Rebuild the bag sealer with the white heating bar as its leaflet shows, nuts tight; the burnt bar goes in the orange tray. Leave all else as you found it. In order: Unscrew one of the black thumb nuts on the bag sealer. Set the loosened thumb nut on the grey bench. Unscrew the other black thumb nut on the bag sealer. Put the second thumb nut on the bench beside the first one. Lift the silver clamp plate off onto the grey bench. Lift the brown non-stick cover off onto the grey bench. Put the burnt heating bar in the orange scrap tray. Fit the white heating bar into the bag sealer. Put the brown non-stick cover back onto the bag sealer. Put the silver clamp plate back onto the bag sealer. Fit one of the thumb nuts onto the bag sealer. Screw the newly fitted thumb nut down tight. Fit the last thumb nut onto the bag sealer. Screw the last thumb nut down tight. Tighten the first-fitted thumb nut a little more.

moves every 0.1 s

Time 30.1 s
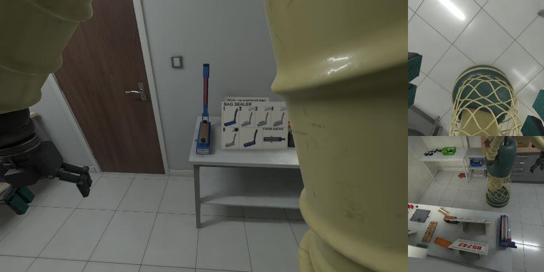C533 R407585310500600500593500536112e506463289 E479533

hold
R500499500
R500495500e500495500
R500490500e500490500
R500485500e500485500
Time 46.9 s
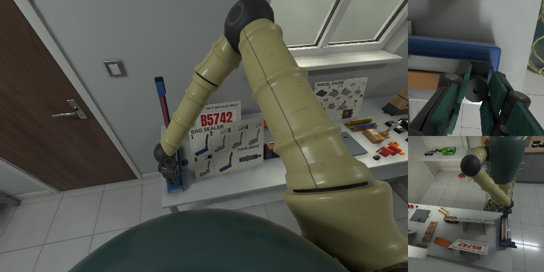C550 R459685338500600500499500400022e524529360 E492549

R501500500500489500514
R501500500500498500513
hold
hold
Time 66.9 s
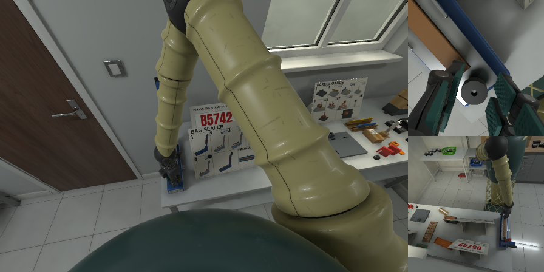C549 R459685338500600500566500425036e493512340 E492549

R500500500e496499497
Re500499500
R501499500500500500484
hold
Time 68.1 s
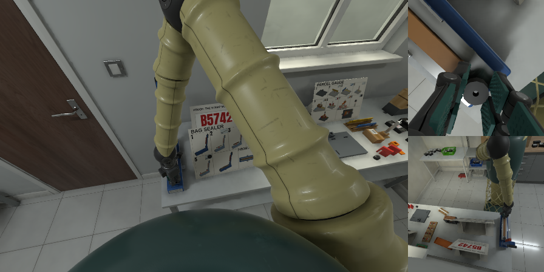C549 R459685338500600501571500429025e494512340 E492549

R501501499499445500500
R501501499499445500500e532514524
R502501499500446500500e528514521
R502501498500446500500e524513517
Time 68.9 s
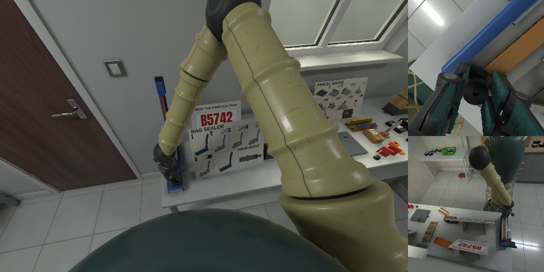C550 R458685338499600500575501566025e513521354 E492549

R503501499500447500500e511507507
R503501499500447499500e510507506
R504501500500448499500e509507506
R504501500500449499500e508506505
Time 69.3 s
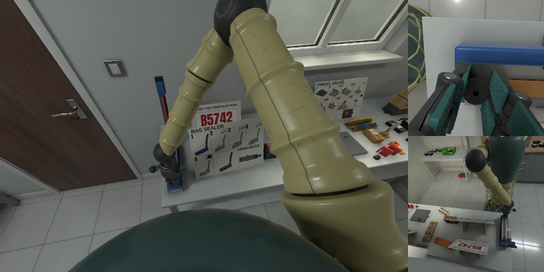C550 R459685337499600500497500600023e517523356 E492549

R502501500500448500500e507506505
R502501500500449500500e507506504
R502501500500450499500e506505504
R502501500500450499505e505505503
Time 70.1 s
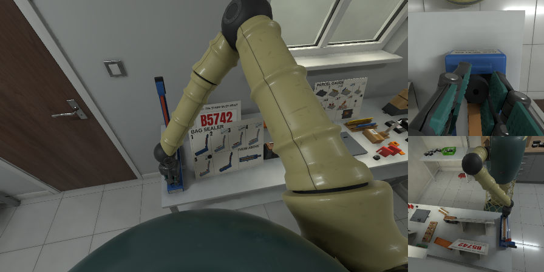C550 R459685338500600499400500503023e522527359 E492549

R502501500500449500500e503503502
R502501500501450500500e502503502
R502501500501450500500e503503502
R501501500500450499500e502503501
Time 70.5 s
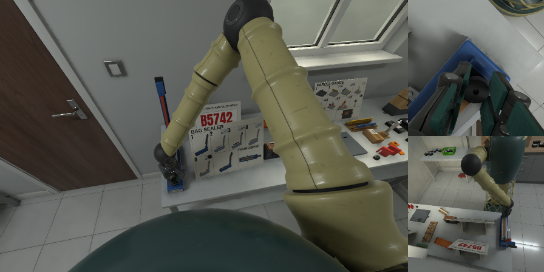C550 R459685338500600500425500434023e523528360 E492549

R501501500500450499500e502503501
R502501500500449500500e501502501
R502501500500448500500e501502501
R501501500500452500500e501502501
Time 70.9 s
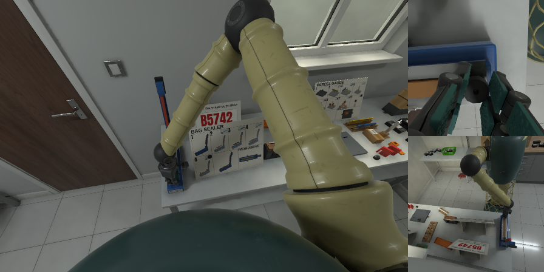C550 R459685338500600500491500400023e524529360 E492549

R501502500500471500500e501502501
R501502500500490499515e499501500
R501502500500498499513e500501500
R501501500e500501500
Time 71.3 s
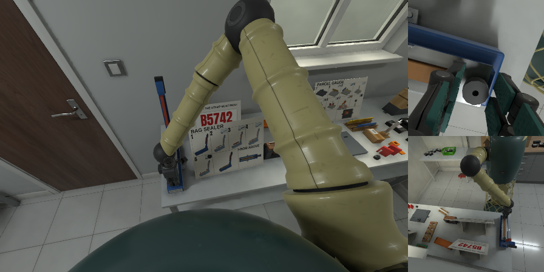C550 R459685338501600500517500401038e524529360 E492549

Re501499500
hold
hold
R499500500500503500500
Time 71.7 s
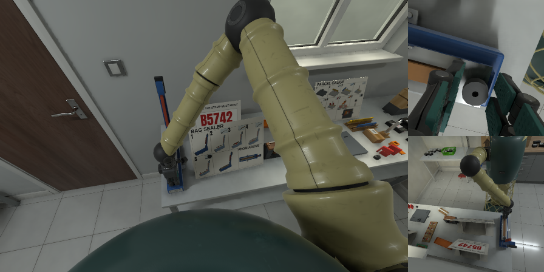C550 R459685338501600500516500401036e524529360 E492549

R500500500500521500500e499499500
R500500500501541500500e499499500
R500500500501550500500e499499500
R500500500500552500500e498498499
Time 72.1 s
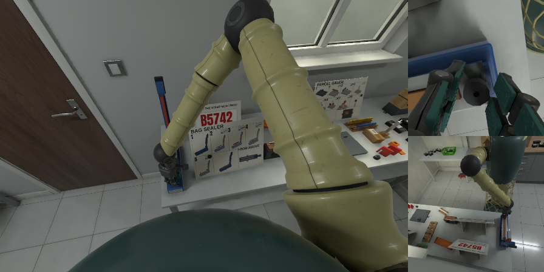C550 R459685338501600500458500409036e524529360 E492549

R500499500500552500500e498497499
R500500500500551500500e498498499
R500500500500551500500e498498498
R500500500500551500500e498497498
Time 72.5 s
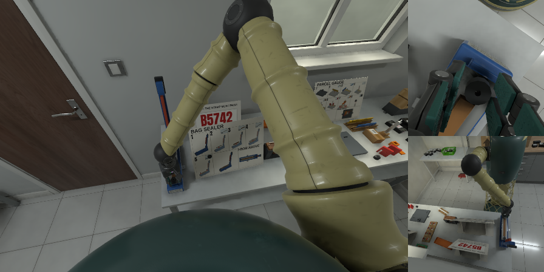C550 R459685338501600500410500456036e523528359 E492549

R500499500500552500500e497497498
R500499500500552500500e496497498
R499500499500552500500e495497498
R499500499500551500500e495497498
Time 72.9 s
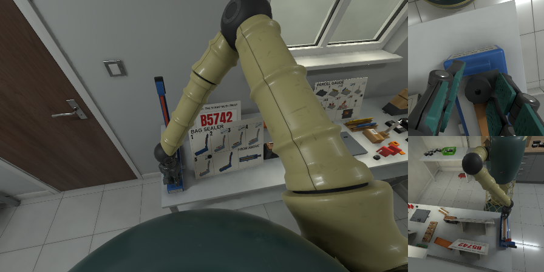C550 R459685338500600499409500542036e521527359 E492549

R500500500500551500500e495497497
R500500500500552499500e495497497
R500500500500552499500e494496497
R500500500500552500500e494495496
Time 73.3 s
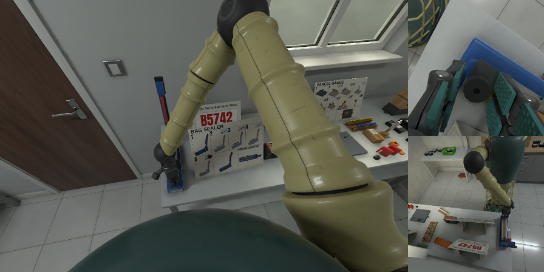C550 R459685338500600499465501594036e519525357 E492549

R500500500500552500500e493495496
R500499500500551500500e492495496
R499499500500552500500e491494495
R499500500500552500500e490495494
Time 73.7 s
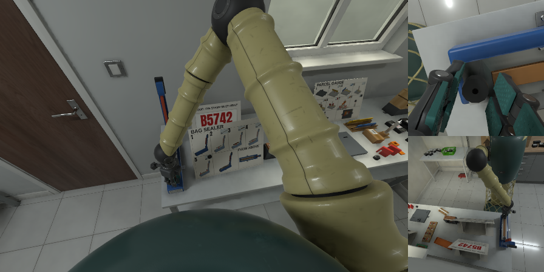C550 R459685338499600499532501595036e516523355 E492549

R500500500500552499500e490494493
R501500500500551499500e488493492
R500500499500551500500e487492492
R500499500500552500500e485491491
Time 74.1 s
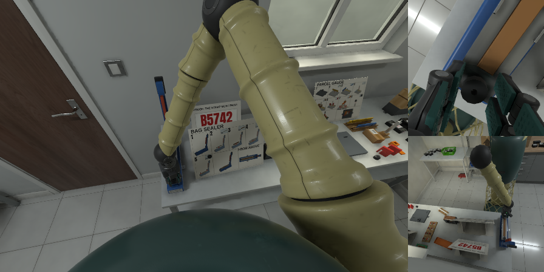C550 R459685338500600500593500536036e511520352 E492549

R500500499500552500500e483491489
R500500500500552500500e480490486
R500499500500553500500e477489483
R500499500500554500500e474489481
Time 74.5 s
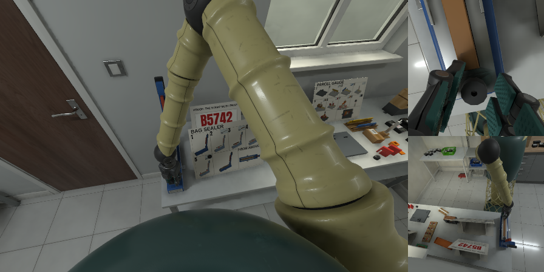C550 R459685338500600500595500468036e502515346 E492549

R499500499500552500500e472490480
R500500500500535500500e480494485
R500500500500514500500e492498494
Re499500499
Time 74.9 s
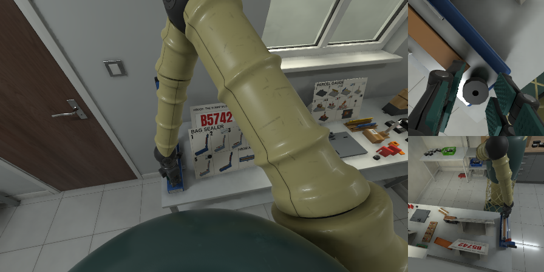C550 R459685338500600500565500424036e494512340 E492549

R501500500500500500484
hold
hold
R500500499
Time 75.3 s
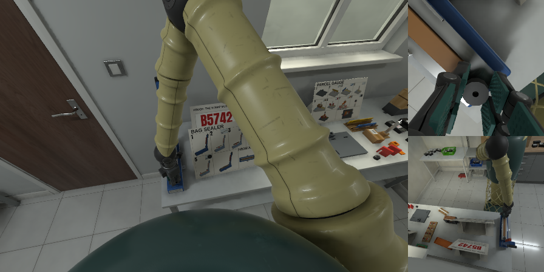C550 R459685338500600500565500424025e494512340 E492549

hold
R500500499500500500492
hold
hold
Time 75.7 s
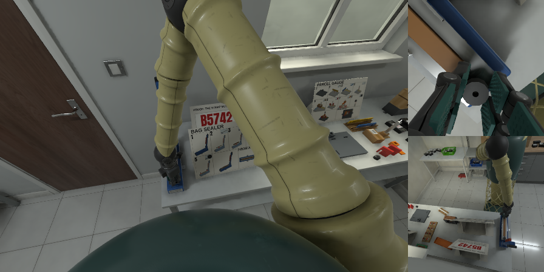C550 R459685338500600500565500424025e493512340 E492549

R500500499500478500500e514505511
R500500499500457500500e528510521
R500500499499449500500e531512523
R501500498499449500500e529513521
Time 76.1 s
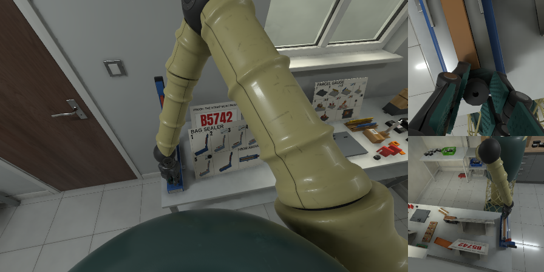C550 R459685338500600500597500474025e501515345 E492549

R501500498500448500500e527513519
R501500498500448500500e524512517
R502500498499449500500e520511514
R502501498499449499500e517510511
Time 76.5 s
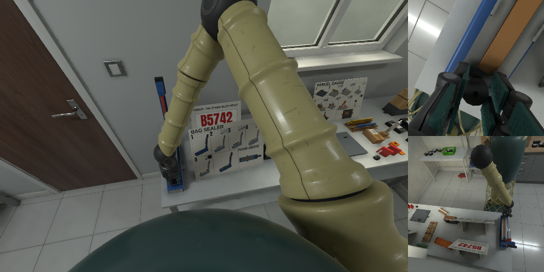C550 R458685338499600500587500549025e510520352 E492549

R502501498499448499500e516510510
R502501498500448500500e514509509
R503501498500448500500e512508507
R503501499500449499500e510507506
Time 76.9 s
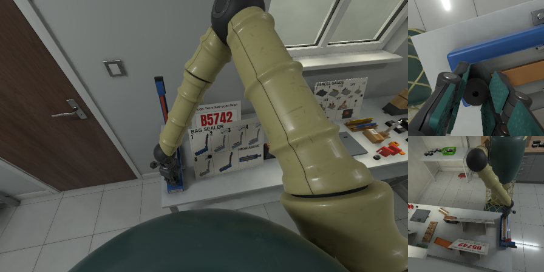C550 R458685338499600500528500596025e516522355 E492549

R503501499500449499500e509507506
R503501500500448499500e508506505
R503501500500448499500e506506504
R503501500500449499500e506505504
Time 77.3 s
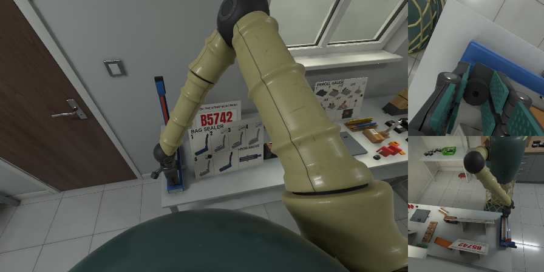C550 R458685337499600499462500593025e519525357 E492549

R503501501500449499500e505504504
R503501501500448499500e505504503
R503501502501448499500e505504503
R502501502501448500500e505504502
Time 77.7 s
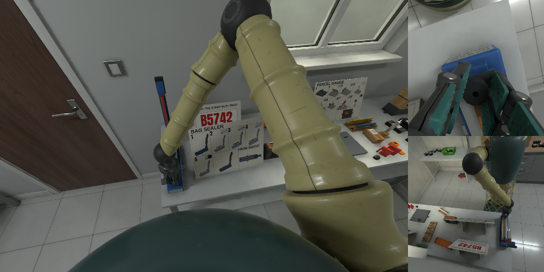C549 R459685337500600499405500531025e522527359 E492549

R502501502500449500500e504503502
R501501502500452500500e502502502
R501501502501470499500e501502501
R501500502501489499500e501501500
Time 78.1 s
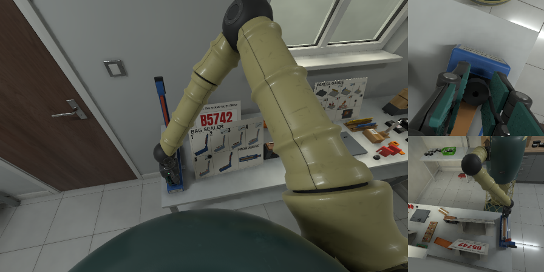C549 R459685337501600500403501477025e523527359 E492549

R500496502e502497499
R500491502e504493498
R501488503e505490498
R501488503
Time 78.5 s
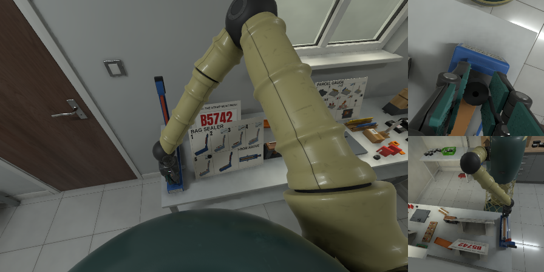C550 R459682337501600500403501476025e524526359 E492549

R500492502
hold
hold
R500498498500507500500
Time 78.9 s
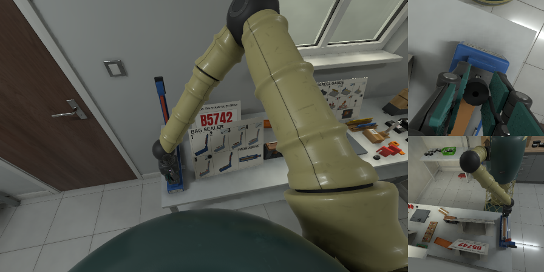C550 R459680338501600500403501476025e525524358 E492549

R500495496500516500500
R500493493500525500500e498491495
R500492491500533500500e497490494
R501493489500538500500e493488493
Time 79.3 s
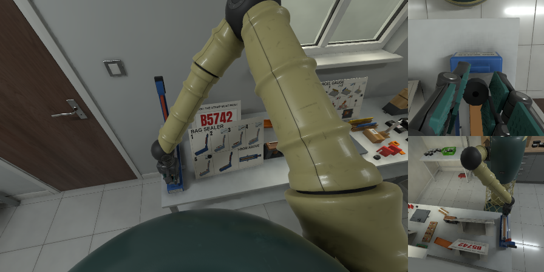C550 R459677335501600500401501512025e523520356 E492549

R501494488500539500500e491488492
R500496488500541500500e489490492
R500498487500541500500e487491492
R501500487500541500500e486492492
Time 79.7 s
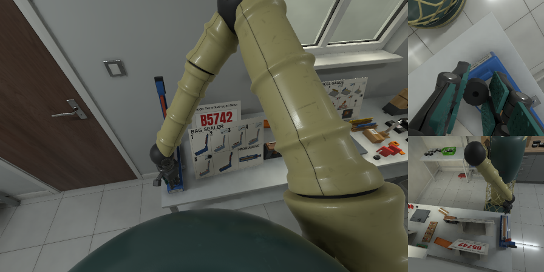C550 R459676329500600500431500572025e518516353 E492549

R500502487500541500500e485495492
R499504487500541500500e484498494
R500507486500541500500e483501495
R500510486500540500500e484504496
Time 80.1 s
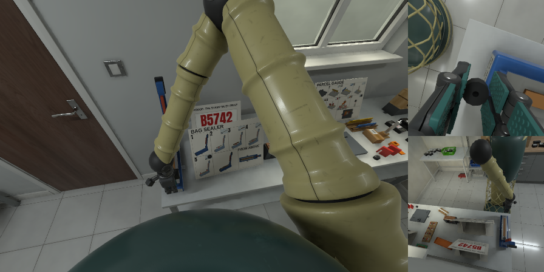C550 R459678324500600500478500598025e511515350 E492549

R499511487500540500500e487508499
R498512487500540500500e490513503
R498514488500540500500e493517507
R498517490500540500500e497522510
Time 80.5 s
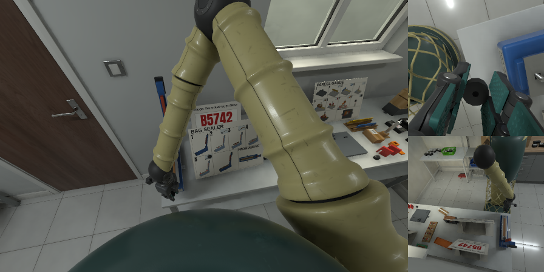C550 R459684318500600500544500590025e506520351 E492549

R498519492500540501500e502527513
R498520495500539501500e506531516
R497521499500539500500e509534517
R496522505500537500500
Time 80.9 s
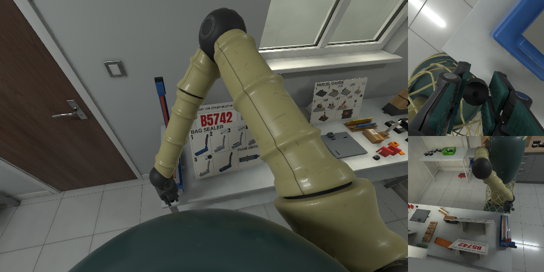C550 R457694317500600500587500550025e508533357 E492549

R495522511500533500500
R495521512500525500500
R496522510500516500500
R497519505501507500500
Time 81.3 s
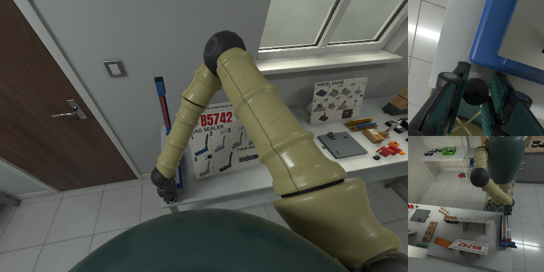C550 R455703321500600500598500519025e511546362 E492549

R498514501
R499507500
R500502499500501501515
R500501499500501501513
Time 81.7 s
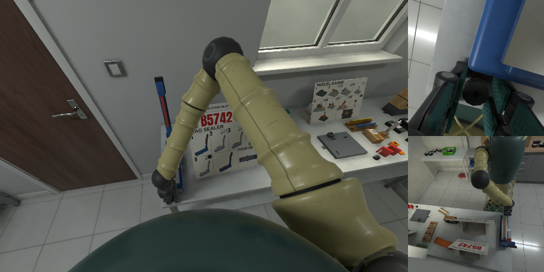C549 R455706321499600501598501518036e510549362 E492549

R500501500500500500500
hold
hold
hold
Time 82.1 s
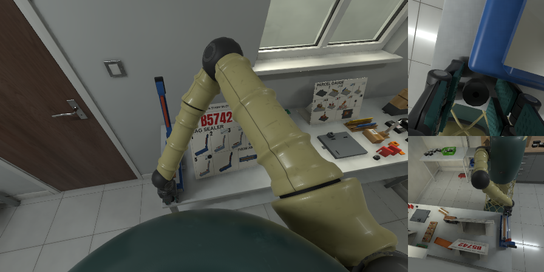C550 R455706321500600501598500518038e510550362 E492549

hold
R500491499
R500481497
R500469491
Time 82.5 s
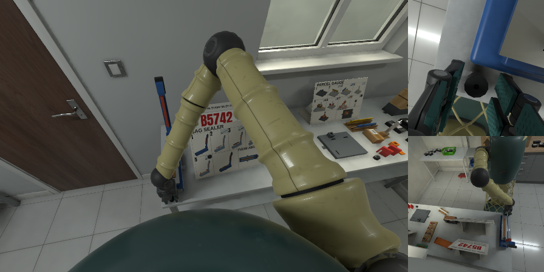C550 R455702321500600501598500518038e511546362 E492549

R499461485e506469493
R498460488501501500500e507469492
R498464495502501500500e507469492
R497471508
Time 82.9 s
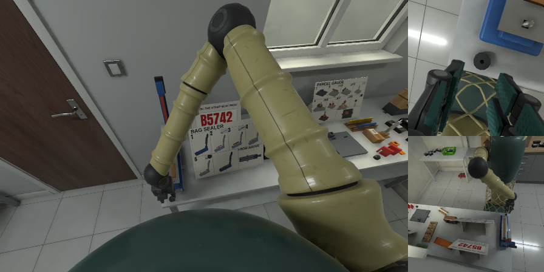C550 R455685317499600503598500517038e514532358 E492549

R497477522501501500500
R496483540502501500500e520484500
R496487553503500501500e524490503
R497491559e524496504
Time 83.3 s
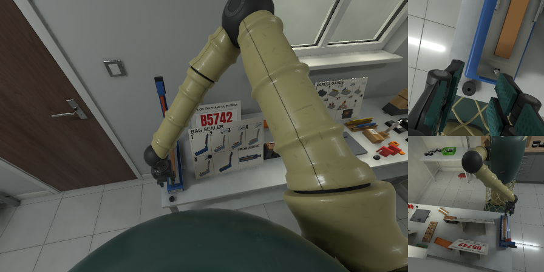C550 R453677336498600506599501517038e522525358 E492549

R496494559502500500500e522501505
R495496559503500500500e518506506
R494497560503500500500e516509507
R494499561503500501500e513512507
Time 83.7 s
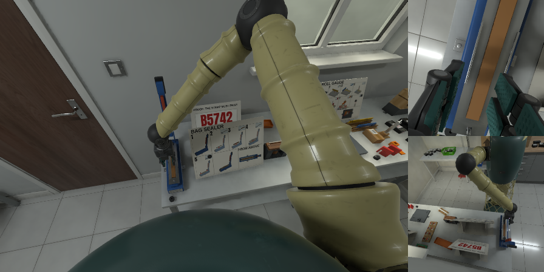C550 R451675362498600509599500517038e531527361 E492549

R495501561503499501500e511515507
R495502561503499500500e509517508
R494502557503499500500e506519507
R494505548503500501500e503518506
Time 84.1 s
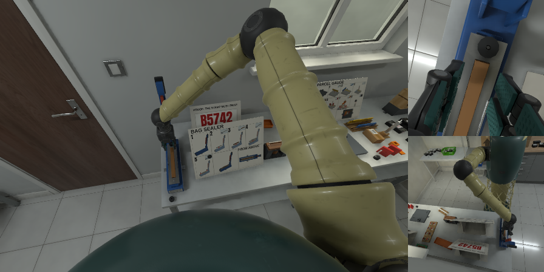C550 R449676384498599511598500518038e535535364 E492549

R496509536e500517505
R498513520e496515504
R499517509e495514503
R499517503e494512502
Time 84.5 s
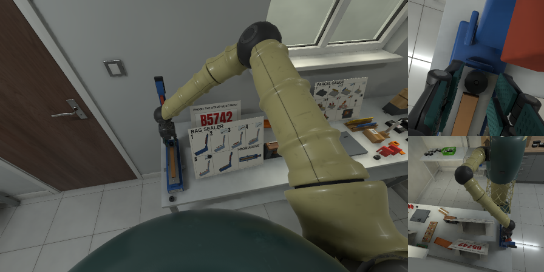C550 R448682395497599512598501518038e535542366 E492549

R499513502e495508502
R500507501501499500500e497504501
Re499501500
hold
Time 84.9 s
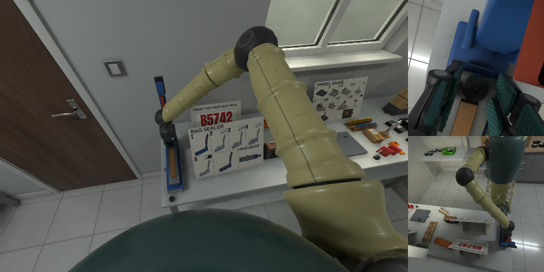C550 R448685396497599513598500519038e534545367 E492549

hold
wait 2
R499500499500500500478
hold
hold
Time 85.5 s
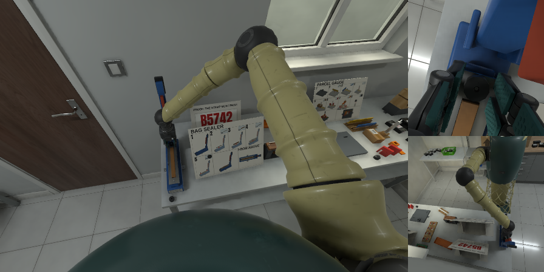C550 R448685396497599513598500519026e533544367 E492549

hold
hold
hold
R500499499500490498500
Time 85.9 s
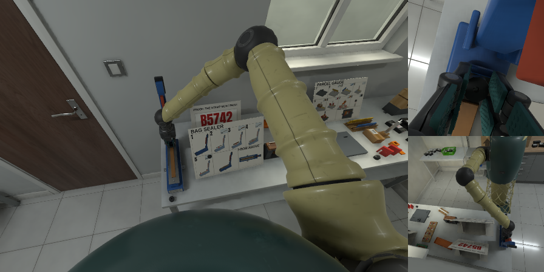C550 R448685396497599514598500521023e533544366 E492549

R500499499501471496490e506505502
R500499499501457494500e508507503
R500500499501453493500e507507503
R500500499502453493500e505506502
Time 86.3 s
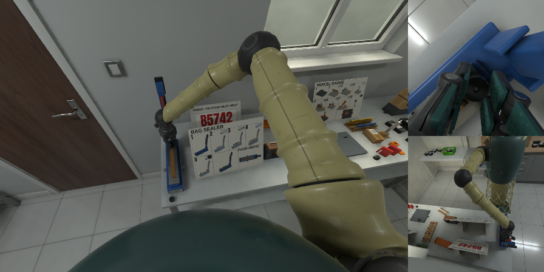C550 R448685396496599513574494567022e537548368 E492549

R500500499502452493500e504505501
R500500499502451493500e503505501
R500500499502452493500e502504501
R500500499503452493500e502504501
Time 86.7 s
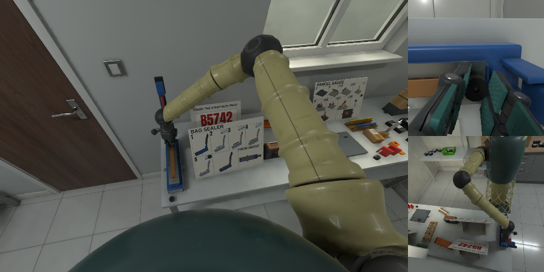C550 R448685396497599512502488599022e539550368 E492549

R500500499503452493500e502503501
R500500499502463495500e501502500
R500500499501482497500e500501500
R500500499500495499515e499500500
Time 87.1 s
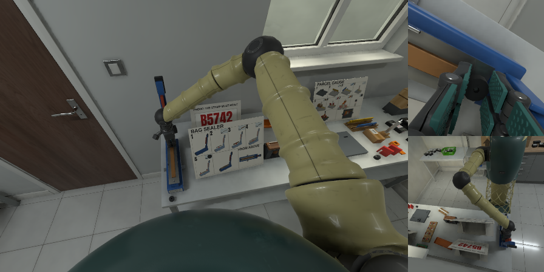C550 R448685396497599513460487591023e540551369 E492549

R500500499500499499513e498499500
hold
hold
R500500500500512502500e487486496
